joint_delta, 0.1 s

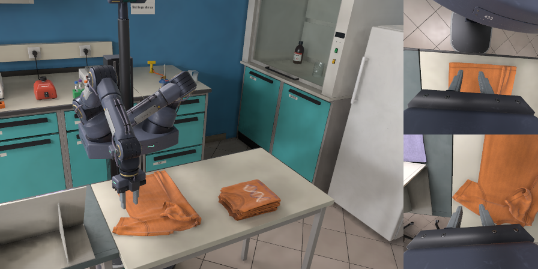R joints -18 57 -24 70 -1 57 -9, 594 -173 112, 0 -2 -100, -23 97 -2, 39. L joints -21 68 38 95 -48 69 87, 299 -102 94, -21 14 -97, 0 99 15, 36. Torso joints 575. Base. Camera 1613 -455 898, -79 44 -43, 46 89 6

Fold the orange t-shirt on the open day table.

R508518459504524477542504 L500527512486479460504505
